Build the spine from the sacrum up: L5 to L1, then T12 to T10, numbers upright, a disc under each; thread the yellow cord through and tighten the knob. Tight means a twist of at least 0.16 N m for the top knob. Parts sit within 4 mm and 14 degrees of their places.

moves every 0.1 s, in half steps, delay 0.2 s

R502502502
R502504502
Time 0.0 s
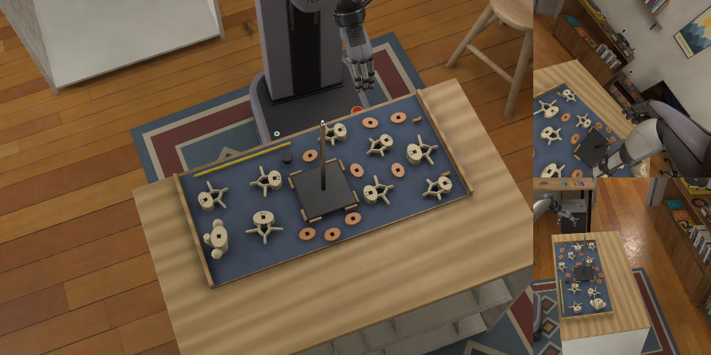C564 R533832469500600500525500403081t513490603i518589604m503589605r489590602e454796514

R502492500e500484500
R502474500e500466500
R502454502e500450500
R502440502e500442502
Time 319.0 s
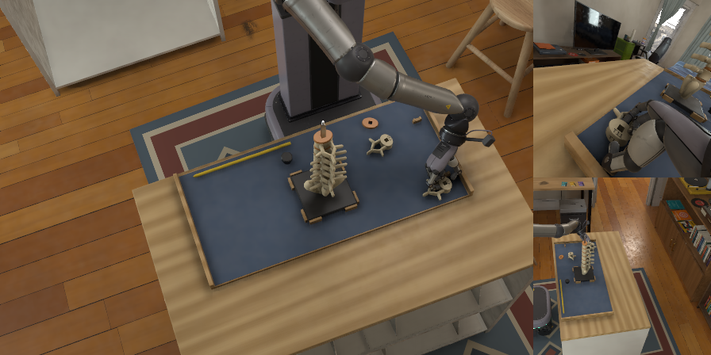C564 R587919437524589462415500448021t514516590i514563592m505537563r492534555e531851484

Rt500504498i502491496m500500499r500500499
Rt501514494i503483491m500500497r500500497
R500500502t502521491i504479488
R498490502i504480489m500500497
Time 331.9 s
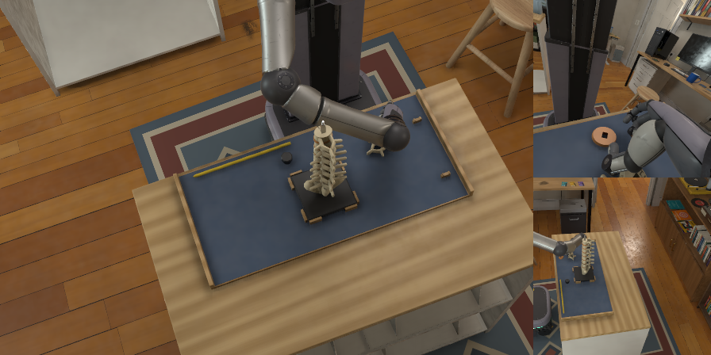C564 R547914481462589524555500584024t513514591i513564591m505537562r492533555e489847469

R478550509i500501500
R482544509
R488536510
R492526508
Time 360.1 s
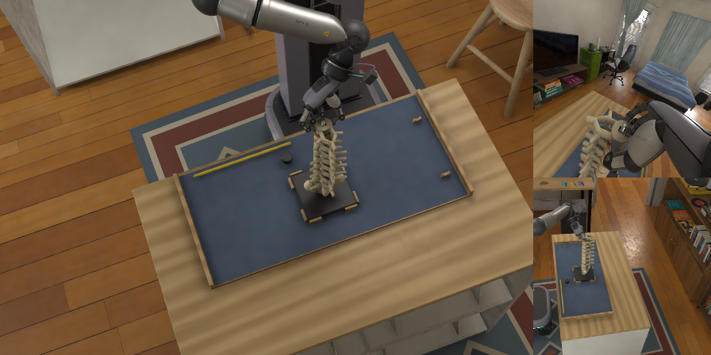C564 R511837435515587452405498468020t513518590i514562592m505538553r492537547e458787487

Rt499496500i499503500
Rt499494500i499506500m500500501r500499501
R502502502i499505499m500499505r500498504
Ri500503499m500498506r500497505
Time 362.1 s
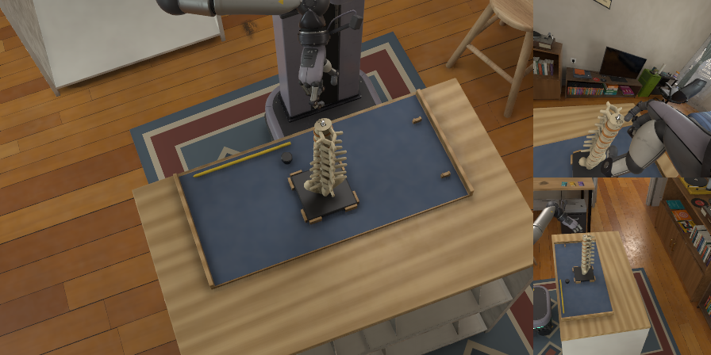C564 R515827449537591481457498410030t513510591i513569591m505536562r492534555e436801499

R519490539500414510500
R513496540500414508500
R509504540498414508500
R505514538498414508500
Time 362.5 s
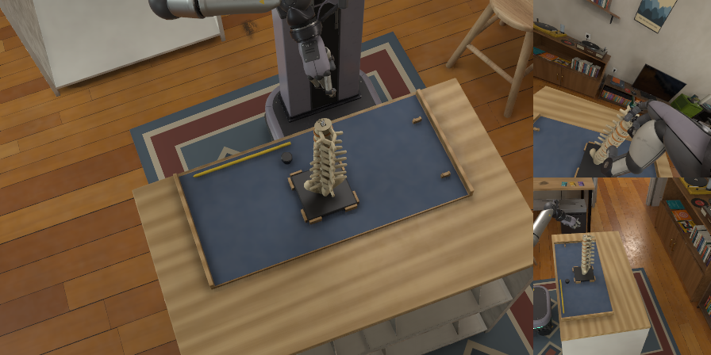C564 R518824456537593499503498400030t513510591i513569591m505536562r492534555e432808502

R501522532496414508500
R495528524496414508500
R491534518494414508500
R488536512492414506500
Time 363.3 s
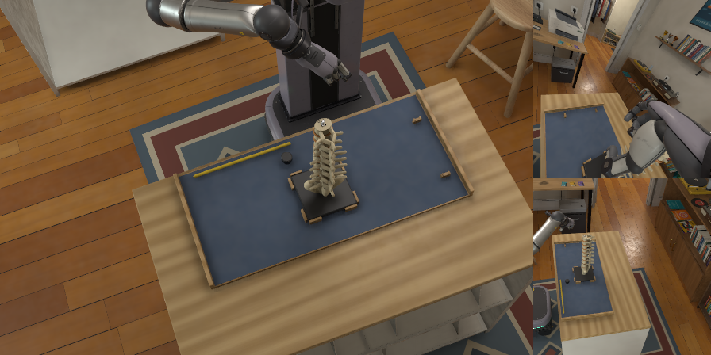C564 R516831466517596522583499444030t513510591i513569591m505536562r492534555e429816504

R490538514490414502500
R489540516490414500500
R489540518490416500500
R487542518490414498500
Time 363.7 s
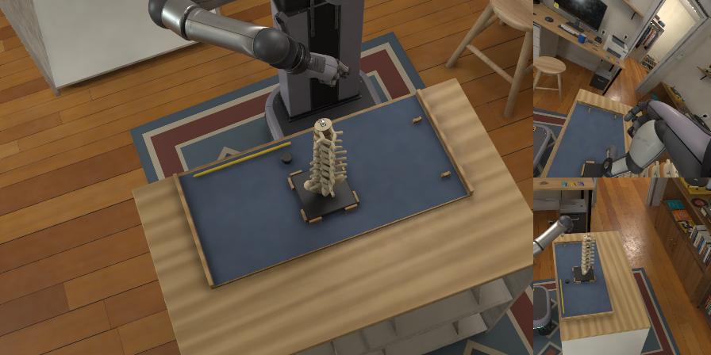C564 R513837467504597522599499488030t513510591i513569591m505536562r492534555e431814501

R487542520490414498500
R487542520490414496500
R489542522492414496500
R487542522492414496500
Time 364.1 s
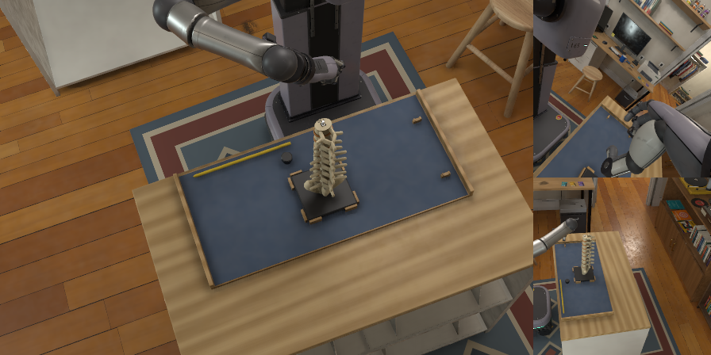C564 R510843470495599517594499534030t513510591i513569591m505536562r492534555e434811496

R487542524494416494500
R487544526494416494500
R487546526494414492500
R487548526496414492500e523502475
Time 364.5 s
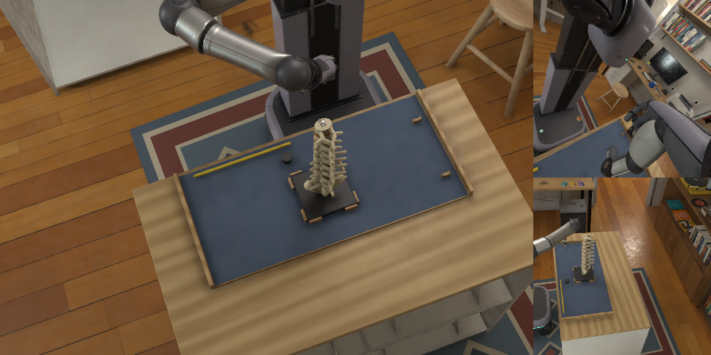C564 R508850473492599509568499573030t513510591i513569591m505536562r492534555e438810492

R487550526496412492500e523504475
R487550528498414490500e521508477
R487552530498416490500
R487552530500422492500
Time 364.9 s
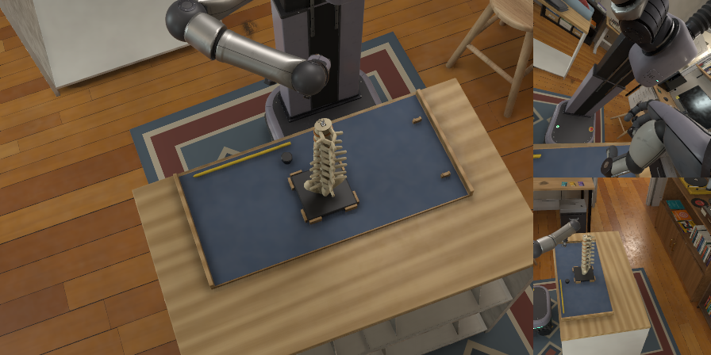C564 R506857476494600503527499596030t513510591i513569591m505536562r492534555e442810488

R487550528500432492500
R489548524500448494500
R489540520500464496500
R493532516
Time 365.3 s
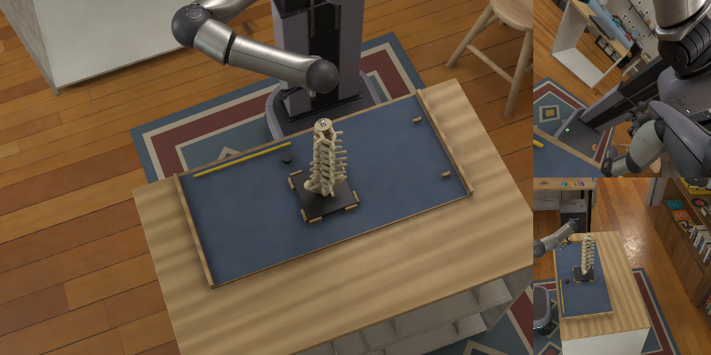C564 R504865481498600501483499599030t513510591i513569591m505536562r492534555e445811485

R496522510500490500500
hold
hold
hold
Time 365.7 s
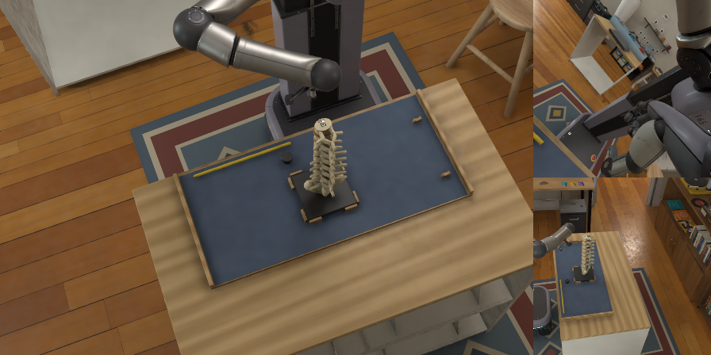C564 R502870483500600501468499595030t513510591i513569591m505536562r492534555e445812484

hold
B500497500
B500488500
B500473500
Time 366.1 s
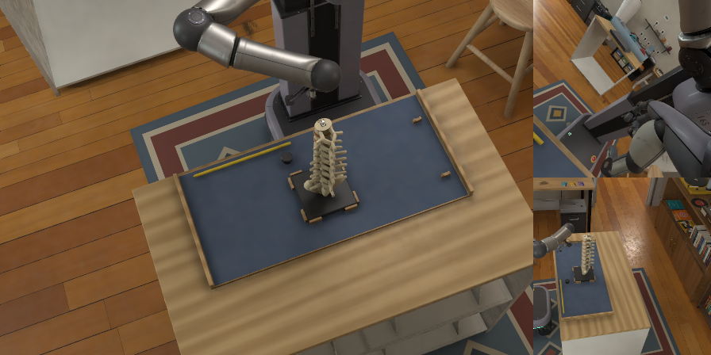C564 R502871483500600501467499595030t513510591i513569591m505536562r492534555e445812484

B500459499
B500448499
B500443499
B500444500
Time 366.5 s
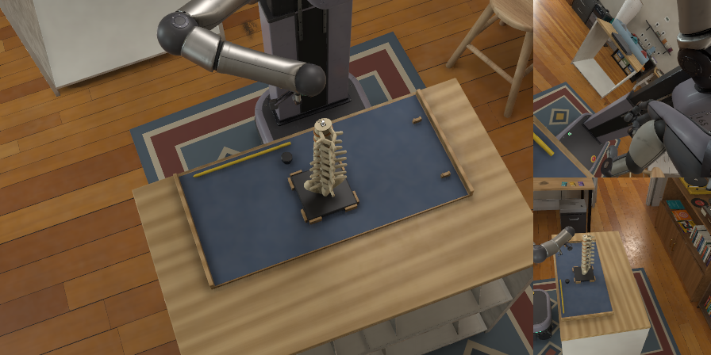C564 R490870479499600501468499595030t513510591i513569591m505536562r492534555e435812481

R504508502 B500450500
B500461500
B500475500
hold
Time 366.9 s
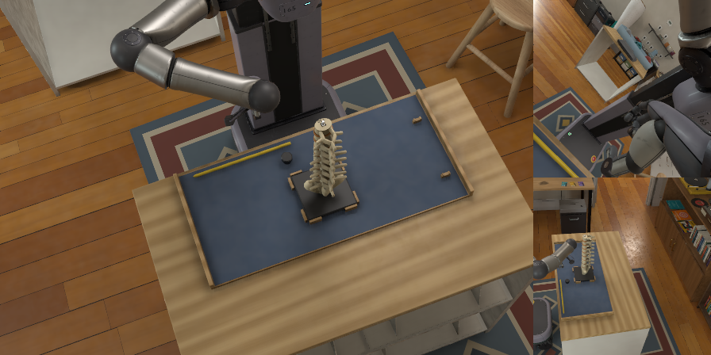C564 R467871472500600501468499595030t513510591i513569591m505536562r492534555e413812473

hold
hold
hold
hold
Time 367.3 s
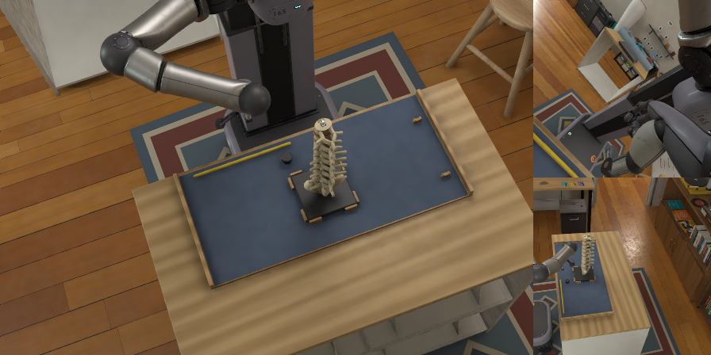C564 R465871471500600501468499595030t513510591i513569591m505536562r492534555e408812471

hold
hold
hold
hold
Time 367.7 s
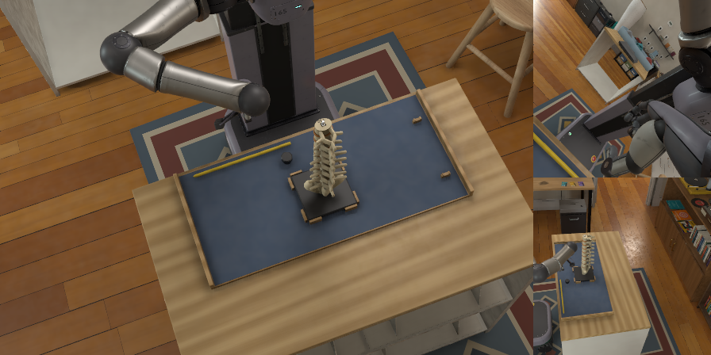C564 R464871470500600501468499595030t513510591i513569591m505536562r492534555e407812471

hold
R502506500
R508524500
R516548498
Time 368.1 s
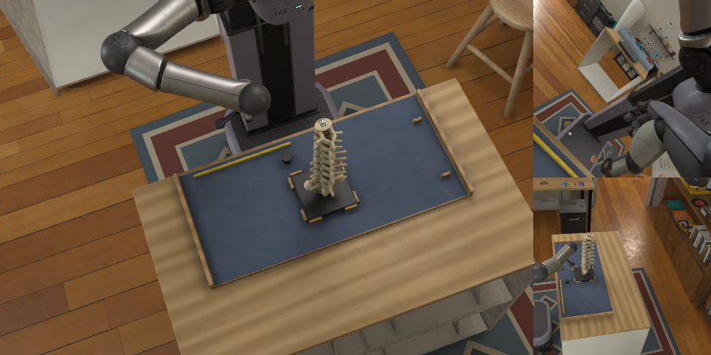C564 R464871471500600501468499595030t513510591i513569591m505536562r492534555e407812471

R526578497
R532604495
R536622491
R536632487e559544456
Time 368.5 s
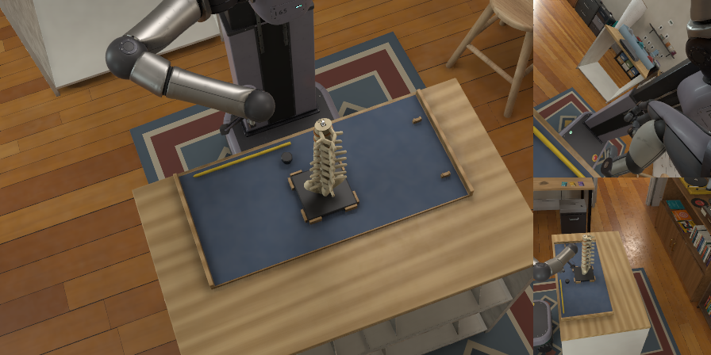C564 R467879470500600501468499595030t513510591i513569591m505536562r492534555e410813469

R536628485498500498500e561552460
R536618487
R532600491
R526580495
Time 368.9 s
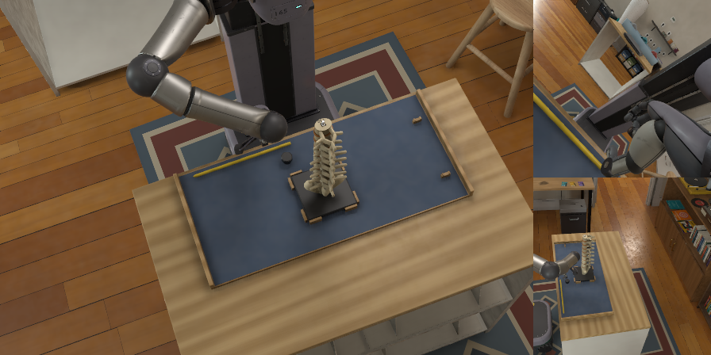C564 R472899468499600501468499595030t513510591i513569591m505536562r492534555e420820461

R518556499
R510534500
R504518500498500500500
hold
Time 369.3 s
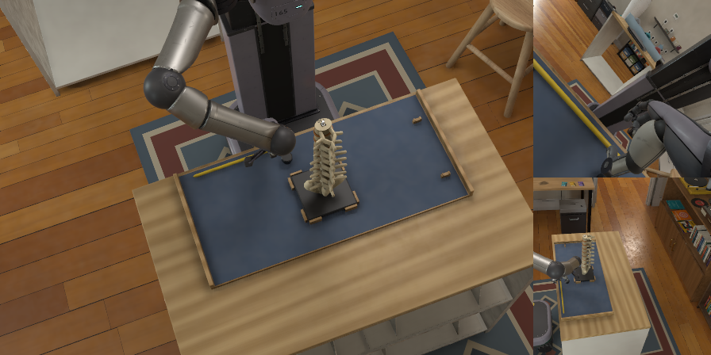C564 R476911467500600501468499595030t513510591i513569591m505536562r492534555e428826458

hold
R502502502
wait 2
R504508502t501508500i501492500
R504516502t501512500i501488500
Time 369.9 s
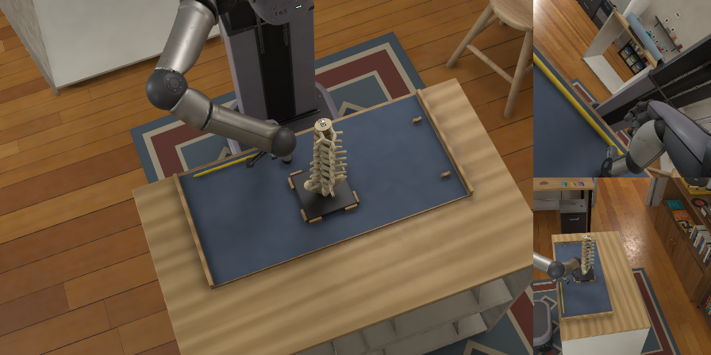C564 R476913467500600500468500595030t513510591i513569591m505536562r492534555e429827457

R506526504t501511500i501488500
R506530504t501508500i500495500
R506532504t500502500i500499500
R504534502t500498499i501495498m500500499r500500499
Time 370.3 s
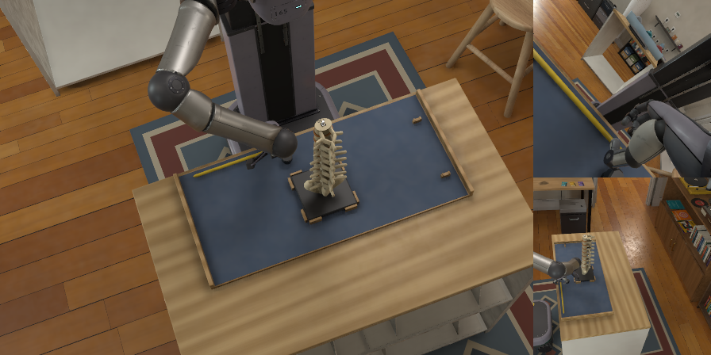C564 R477915467500600500468500595014t514521591i514558591m505536562r492534555e430828457

R504532502t500496500i501497500m500500501r500500501
R502528502t500501500r500500501
R500522502t501507498i501495498m500501500r500500499
R500516502t500502500i499500501m500501500r500500499
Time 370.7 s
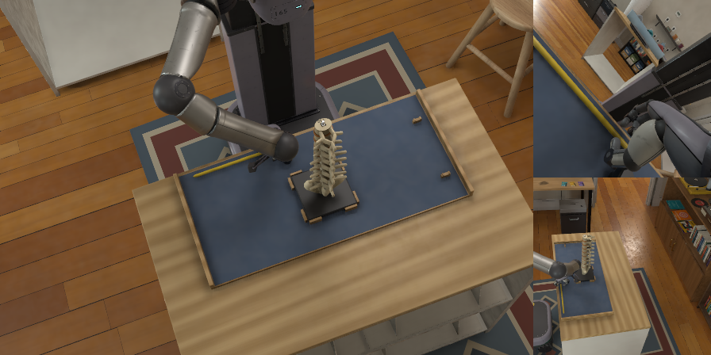C564 R477920467500600500468500595012t514520591i515554591m505536562r492534555e432831456

Rt500504499i500497499m500500499
Rt500499501i499503502m500500501r500500501
hold
hold
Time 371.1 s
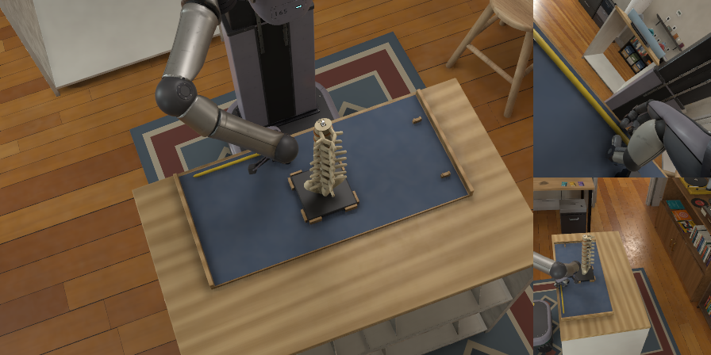C564 R477922467500600500468500595007t514525590i515552591m505537562r492534555e433832456

R500504500i500502500
R500508500
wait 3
Rt500505500i500496501
R500504500
hold
Ri500496501
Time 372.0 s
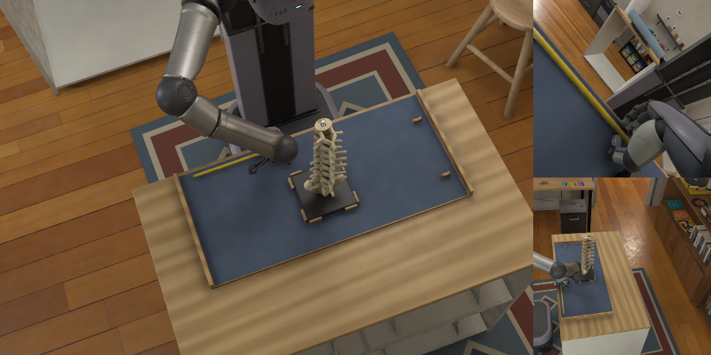C564 R477922467500600500468500595009t514525590i515554591m505537563r492534556e433832456

Ri500496500
R502504498t500496500i500495500
Ri501495500
hold
